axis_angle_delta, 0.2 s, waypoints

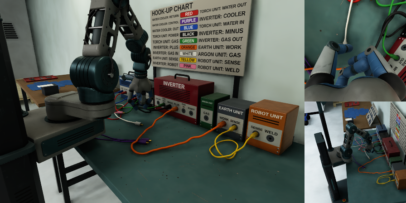R 409 -63 91, 13 16 -98, 83 -56 1, 25, tips 0 -22 157, -12 0 129, 0 22 158, 23 0 97. Base. Camera -303 -678 391, 76 58 -28, 60 -80 -2

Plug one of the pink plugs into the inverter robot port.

position: 0.0 1.4 1.6; rotation: 0.79 0.40 0.48 0.9; gripper: 2.4; thumb: 0.0 0.0 0.0; index: 0.0 0.0 0.0; middle: 0.0 0.0 0.0; ring: 0.0 0.0 0.2
base: 0.0 0.0 0.0
